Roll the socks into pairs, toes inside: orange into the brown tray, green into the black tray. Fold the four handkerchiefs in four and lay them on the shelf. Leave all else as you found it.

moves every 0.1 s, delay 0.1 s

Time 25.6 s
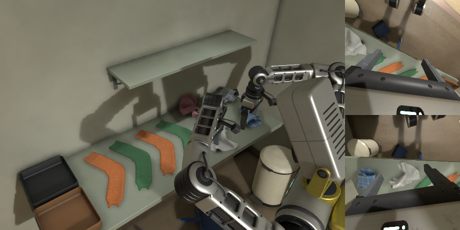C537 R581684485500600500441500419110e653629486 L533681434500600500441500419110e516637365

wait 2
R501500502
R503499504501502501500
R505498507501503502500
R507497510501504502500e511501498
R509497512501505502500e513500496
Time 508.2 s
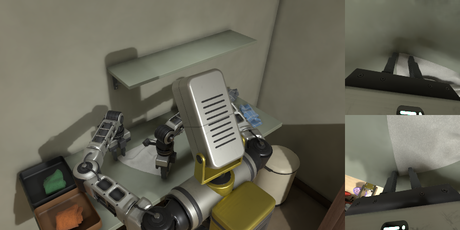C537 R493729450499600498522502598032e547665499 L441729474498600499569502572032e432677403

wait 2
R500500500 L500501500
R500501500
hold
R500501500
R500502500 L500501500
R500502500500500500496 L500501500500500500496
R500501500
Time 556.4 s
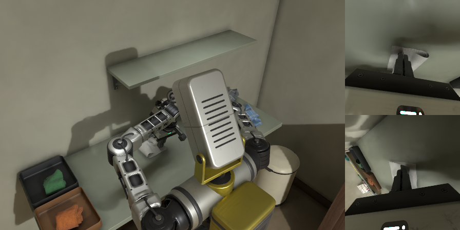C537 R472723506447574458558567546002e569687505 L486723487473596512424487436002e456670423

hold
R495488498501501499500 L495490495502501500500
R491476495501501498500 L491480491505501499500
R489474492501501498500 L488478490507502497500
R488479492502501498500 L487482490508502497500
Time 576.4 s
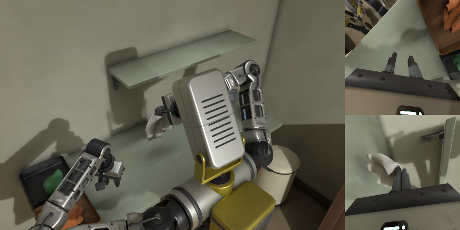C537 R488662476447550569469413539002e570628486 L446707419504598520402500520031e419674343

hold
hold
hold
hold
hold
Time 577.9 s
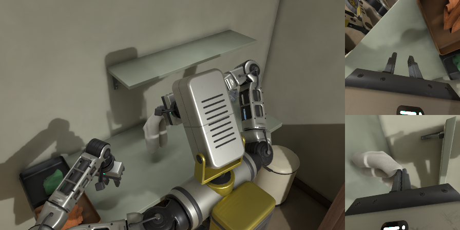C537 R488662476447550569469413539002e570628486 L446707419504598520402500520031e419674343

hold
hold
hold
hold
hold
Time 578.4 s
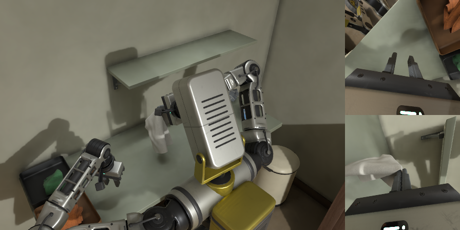C537 R488662476447550569469413539002e570628486 L446707419504598520402500520031e419674343

hold
hold
hold
hold
hold
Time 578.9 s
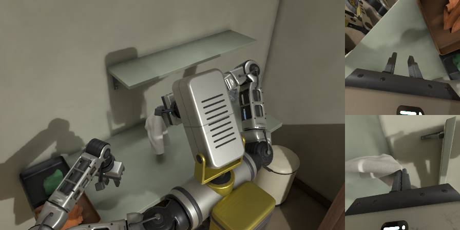C537 R488662476447550569469413539002e570628486 L446707419504598520402500520031e419674343

hold
hold
hold
hold
hold
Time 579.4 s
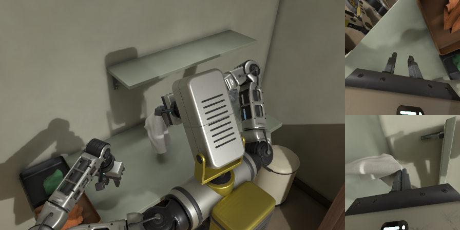C537 R488662476447550569469413539002e570628486 L446707419504598520402500520031e419674343

hold
hold
hold
hold
hold
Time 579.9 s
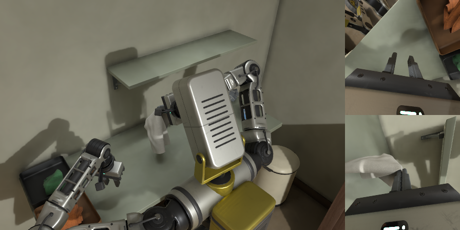C537 R488662476447550569469413539002e570628486 L446707419504598520402500520031e419674343

hold
hold
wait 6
L501498502502502499500
L503496505505504498500
L505495509508505496500
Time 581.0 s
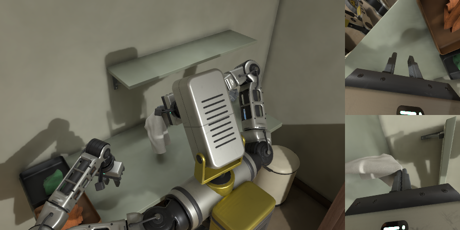C537 R488662476447550569469413539002e570628486 L447706420506597524403500523031e419674343

L506494511510507494503
L507493511511508494500
L507492511511508495500
L507492511511508494500
L506492511511508494500
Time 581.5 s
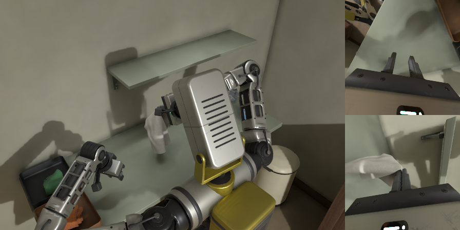C537 R488662476447550569469413539002e570628486 L450702426519590539407504536034e420676338

L507492511511508494500
L507491511511508494503
L507491511511508494500
L507491510511508495500
L507492510511508495500
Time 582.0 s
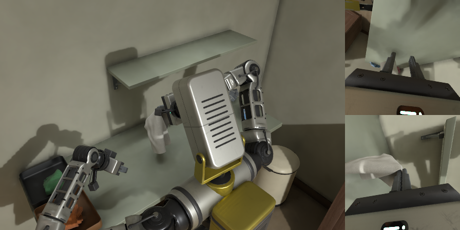C537 R488662476447550569469413539002e570628486 L454697432536577553414505551037e421679336

L507492510511508494500
L506491510511508494500
L506491510510507494503
L506493508508506495500
L504495505507504497500
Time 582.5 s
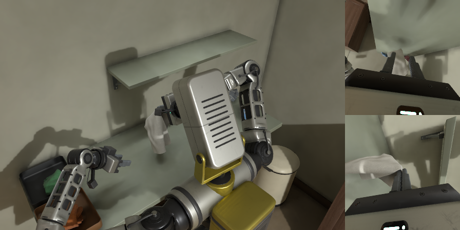C537 R488662476447550569469413539002e570628486 L457693437551561560423501564040e421682336

L502497503
L501499501501501499500
L500500500
hold
hold
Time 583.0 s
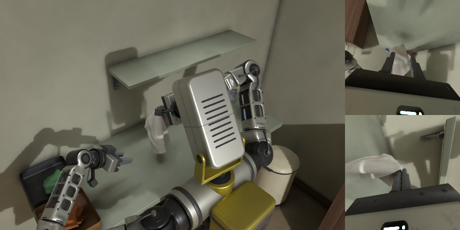C537 R488662476447550569469413539002e570628486 L458692438554557562425500566040e421683336

hold
R500499500500496501500
R501498499500492501500
R502497499500488500500
R501495499500486500500
R501495499500485501500
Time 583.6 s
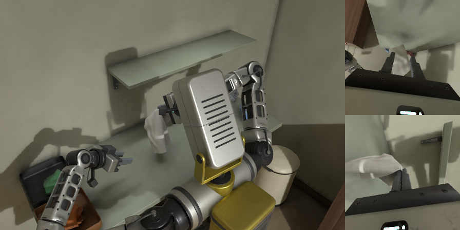C537 R488661476438550561465413535002e578632490 L458692438554557562425500566040e421683336

R501495498500485501500
R501495498500485500500
R501496499500485500500
R502495499501485501500
R502495499500485500500
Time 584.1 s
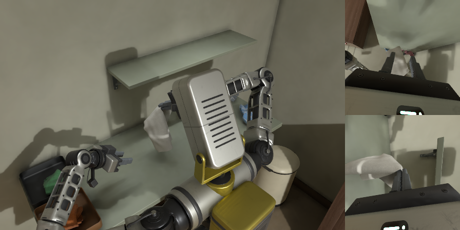C537 R489658475421548538457413522002e590642495 L458692438554557562425500566040e421683336

R501496498500484500500
R501496499500485500500
R502495499500485501500
R501495499500485501500e514512500
R501495499500485500500
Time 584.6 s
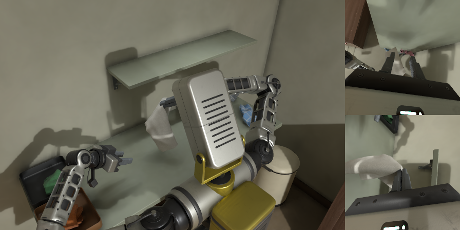C537 R490656474413548514453412508002e599651497 L458692438554557562425500566040e421683336

R502495498500485500500
R502495499500485501500
R501495499500485501500
R501495499500485500500
R501496499501485500500
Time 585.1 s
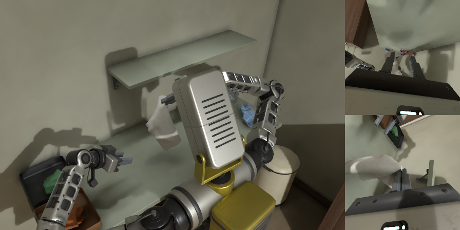C537 R490653474413548488453412495002e601657498 L458692438554557562425500566040e421683336

R501496499501485501500
R501495498500485501500
R502495498500485500500
R502495499500485500500
R501496499500488501500
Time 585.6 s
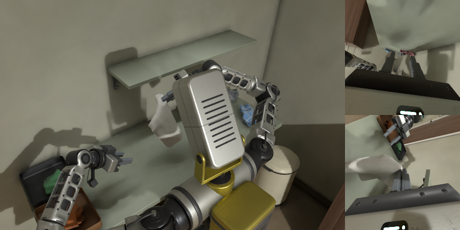C537 R491650473418547466456412483002e598661500 L458692438554557562425500566040e421683336

R500498499500491501500
R500499499
hold
hold
hold
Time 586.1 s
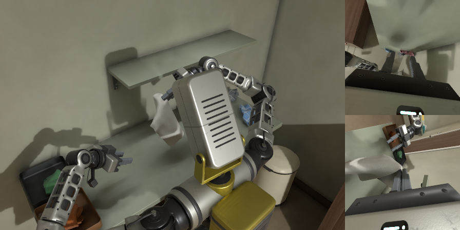C537 R491649473422546458459411478002e596661501 L458692438554557562425500566040e421683336

hold
hold
hold
hold
hold
hold
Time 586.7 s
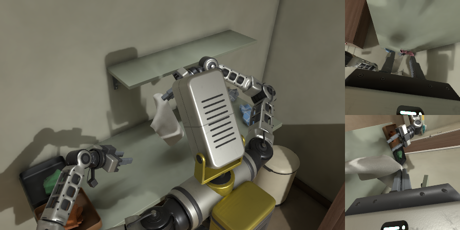C537 R491649473422546458459411478002e596661501 L458692438554557562425500566040e421683336

hold
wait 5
R500498500501500499500 L503499501502501499500
R500496501 L506497502504502497500
R500494501 L508496503506502494500
R500492500 L510495505508502492503
